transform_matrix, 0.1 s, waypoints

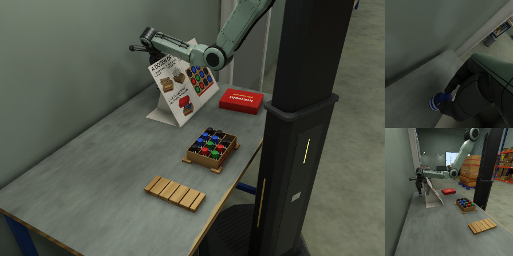R 640 160 115, -7 1 -100, 68 -73 -6, 9, tips 19 36 148, 21 73 150, 8 54 75, -13 51 68. Base. Camera -758 864 842, 70 -45 -56, -55 -84 -1
matrix: 0.728 0.682 -0.070 0.640 0.684 -0.729 0.012 0.160 -0.042 -0.057 -0.998 0.115; gripper: 0.009; thumb: 0.019 0.036 0.148; index: 0.021 0.073 0.150; middle: 0.008 0.054 0.075; ring: -0.013 0.051 0.068
base: 0.000 0.000 0.000

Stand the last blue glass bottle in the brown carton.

matrix: 0.625 0.777 -0.078 0.614 0.779 -0.627 0.007 0.211 -0.044 -0.065 -0.997 0.125; gripper: 0.000; thumb: 0.020 0.049 0.144; index: 0.023 0.060 0.146; ring: -0.013 0.052 0.068
base: 0.001 0.000 0.000
